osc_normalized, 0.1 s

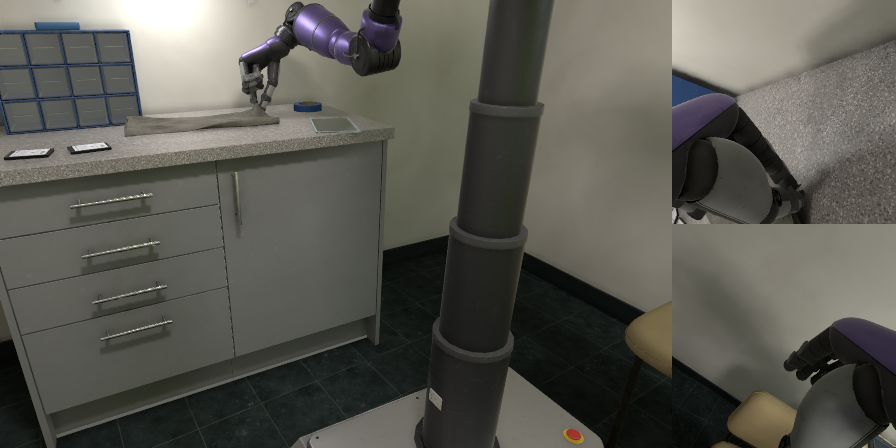R 660 79 1328, 0 0 -100, 100 0 0, 168, tips 26 -18 216, 37 182 218, 7 183 219, -22 184 213, -49 181 180. L -90 1080 953, -21 -26 -94, 74 -67 2, 0, tips 27 -70 218, 28 -96 221, 11 -79 110, -18 -75 98, -39 -74 89. Camera -663 -636 1231, 43 82 -39, 89 -46 0

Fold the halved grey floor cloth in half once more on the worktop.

[0.000, 0.000, 0.000, 0.000, 0.000, 0.000, -1.00, 0.000, 0.000, 0.000, 0.000, 0.000, 0.000, 0.000, 0.000, 0.000, 0.000, 0.000, 0.000, 0.000, 0.000, 0.000, -0.004, -0.006, 0.046, 0.000, 0.000, 0.000, 1.00, 0.000, -0.019, -0.006, 0.000, 0.019, -0.013, 0.000, 0.000, 0.000, 0.000, 0.000, 0.000, 0.000, 0.000, 0.000]
